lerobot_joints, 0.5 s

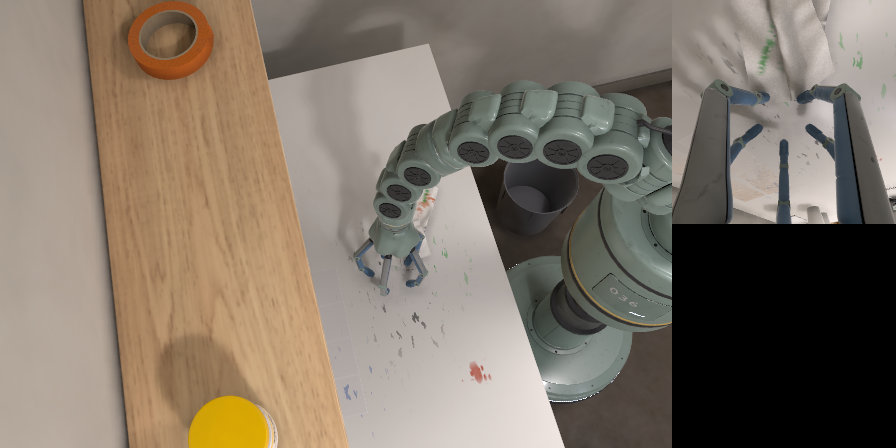R joints 54 21 12 20 2 13 -127, 299 -422 22, 19 10 -98, 61 77 19, 72, tips 0 -44 191, 39 -13 191, 24 34 191, -24 34 191, -39 -13 191. Torso joints 294. Camera 648 -246 1341, -27 -24 -93, -53 84 -6
{"j1.pos": 53.8, "j2.pos": 20.8, "j3.pos": 11.9, "j4.pos": 19.7, "j5.pos": 1.9, "j6.pos": 13.2, "j7.pos": -127.3, "grip.pos": 40, "thumb_x.pos": 0.0, "thumb_y.pos": -43.9, "thumb_z.pos": 191.2, "index_x.pos": 38.9, "index_y.pos": -12.6, "index_z.pos": 191.3, "middle_x.pos": 24.4, "middle_y.pos": 33.6, "middle_z.pos": 191.3, "ring_x.pos": -24.4, "ring_y.pos": 33.6, "ring_z.pos": 191.5, "little_x.pos": -39.2, "little_y.pos": -12.7, "little_z.pos": 191.2, "t1.pos": 293.8}

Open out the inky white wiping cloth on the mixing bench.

{"j1.pos": 53.6, "j2.pos": 20.9, "j3.pos": 12.0, "j4.pos": 19.7, "j5.pos": 1.9, "j6.pos": 12.8, "j7.pos": -127.5, "grip.pos": 43, "thumb_x.pos": 0.0, "thumb_y.pos": -46.2, "thumb_z.pos": 192.1, "index_x.pos": 43.9, "index_y.pos": -14.6, "index_z.pos": 191.4, "middle_x.pos": 26.7, "middle_y.pos": 37.0, "middle_z.pos": 191.7, "ring_x.pos": -26.8, "ring_y.pos": 36.2, "ring_z.pos": 191.9, "little_x.pos": -43.1, "little_y.pos": -14.0, "little_z.pos": 191.6, "t1.pos": 293.8}
